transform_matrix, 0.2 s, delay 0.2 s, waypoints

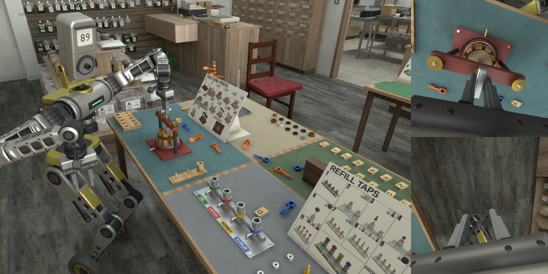R 326 -419 183, 0 0 -100, -62 -79 0, 38. L 374 182 213, 0 0 -100, -77 64 0, 16. Base. Camera 960 -1083 817, -25 84 -48, 96 29 0
right matrix: 0.785 -0.619 0.001 0.326 -0.619 -0.785 -0.004 -0.419 0.004 0.002 -1.000 0.183; gripper: 0.038
left matrix: -0.641 -0.768 -0.002 0.374 -0.768 0.641 0.000 0.182 0.001 0.002 -1.000 0.213; gripper: 0.016
base: 0.000 0.000 0.000

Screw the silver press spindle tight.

right matrix: 0.785 -0.619 0.001 0.326 -0.619 -0.785 -0.004 -0.419 0.003 0.002 -1.000 0.182
left matrix: -0.892 -0.451 -0.002 0.374 -0.451 0.892 0.002 0.181 0.001 0.003 -1.000 0.213; gripper: 0.011
